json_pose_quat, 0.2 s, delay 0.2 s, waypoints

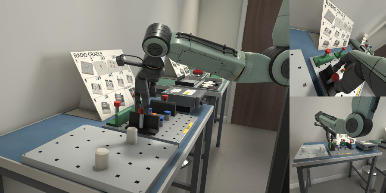R 397 -301 925, -3 -3 -100, -34 -94 4, 13, tips 9 34 149, 32 77 150, 8 54 80, -13 51 71. Base. Camera 737 384 1157, -44 -87 -24, -90 44 5
{"arm": {"position": [0.397, -0.301, 0.925], "rotation": [0.018, 0.984, -0.175, -0.010], "gripper": 0.013, "thumb": [0.009, 0.034, 0.149], "index": [0.032, 0.077, 0.150], "middle": [0.008, 0.054, 0.080], "ring": [-0.013, 0.051, 0.071]}, "base": [0.000, 0.000, 0.000]}

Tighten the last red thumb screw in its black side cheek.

{"arm": {"position": [0.398, -0.300, 0.925], "rotation": [0.017, 0.985, -0.170, -0.010], "gripper": 0.000, "thumb": [0.003, 0.043, 0.149], "index": [0.038, 0.068, 0.150], "middle": [0.008, 0.054, 0.081], "ring": [-0.013, 0.051, 0.073]}, "base": [0.000, 0.000, 0.001]}
